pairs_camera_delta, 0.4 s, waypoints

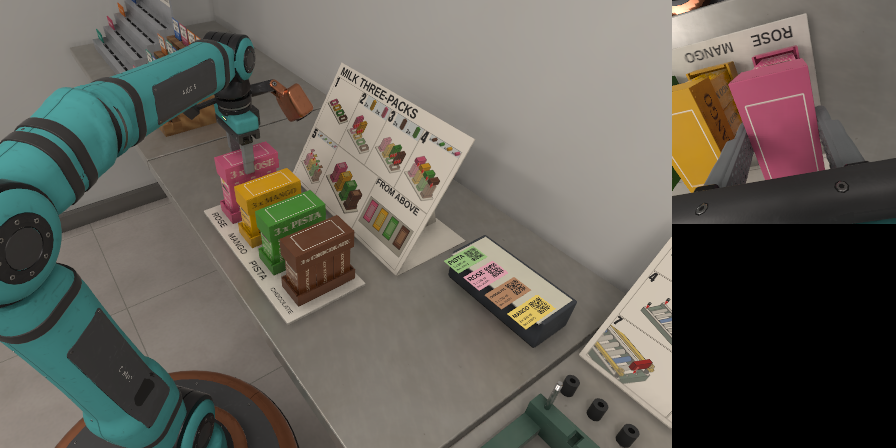R -200 -136 1024, -1 77 64, -56 -53 64, 55. Base. Camera 694, 0 -77 -64

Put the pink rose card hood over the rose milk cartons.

position x=-1 y=+9 z=+8 grip=-3 | base forward=+0 left=+0 turn_left=+0.0
